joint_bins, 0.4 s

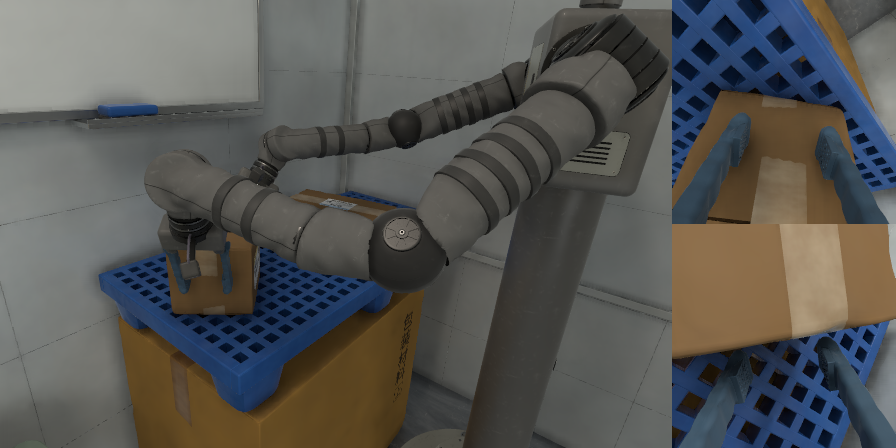R joints 62 -4 -65 43 81 -61 115, 699 147 813, 29 51 -81, 79 35 50, 62. L joints 39 40 -27 74 -144 103 91, 615 345 810, 17 -37 -91, 91 40 0, 62. Camera 184 904 1205, 29 -89 -36, -94 -33 6

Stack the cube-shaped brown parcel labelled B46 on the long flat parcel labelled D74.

102 107 215 128 65 93 113 127 128 128 128 128 128 128 128 127
